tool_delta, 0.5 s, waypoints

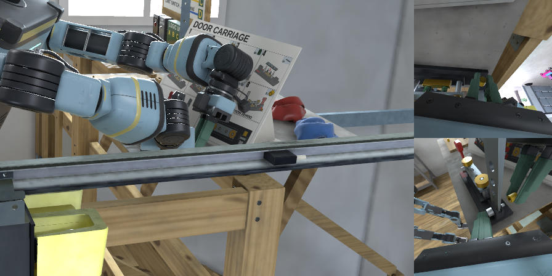R -55 524 1454, -9 61 79, 99 0 11, 0. L 18 511 1495, -33 88 -33, 40 -18 -90, 15. Base. Camera 555, 2 31 95, 100 -8 0

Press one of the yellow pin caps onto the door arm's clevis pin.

R500500500500500500501 L499497511500499500485 B500500500
